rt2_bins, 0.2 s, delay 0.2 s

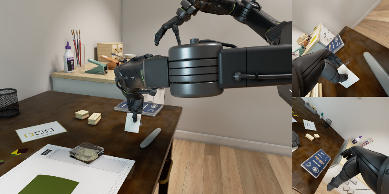R 515 -256 291, 0 0 -100, 100 0 0, 81, tips 13 -10 103, 18 89 104, 3 90 105, -11 90 102, -24 88 86. L 569 -9 46, 6 0 -100, -6 100 -1, 25, tips 13 -19 105, 18 -56 106, 4 -56 105, -11 -59 103, -23 -76 92. Camera 350 698 349, 24 -92 -29, -96 -27 4

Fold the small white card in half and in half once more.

0 128 128 128 128 128 128 0 128 128 128 128 128 128 128 128 128 128 128 128 128 128 128 128 128 128 128 128 128 221 128 126 128 128 131 128 128 131 128 128 131 128 128 128 128
